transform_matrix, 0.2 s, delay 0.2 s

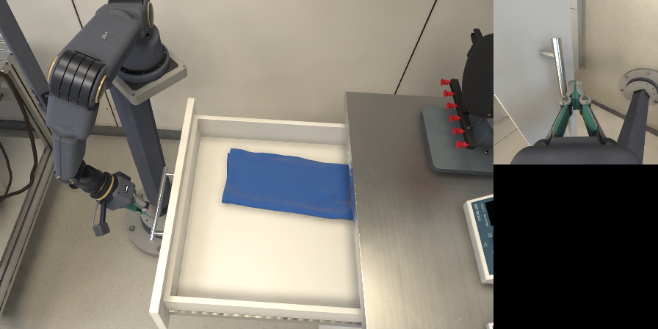R 348 -172 790, 45 45 -77, -55 -55 -64, 0. Camera 843 -337 1725, -40 38 -83, 66 75 2
matrix: 0.705 -0.545 0.453 0.348 -0.709 -0.547 0.445 -0.172 0.005 -0.635 -0.772 0.790; gripper: 0.000

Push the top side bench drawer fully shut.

matrix: 0.707 -0.541 0.455 0.414 -0.707 -0.545 0.451 -0.105 0.004 -0.641 -0.768 0.790
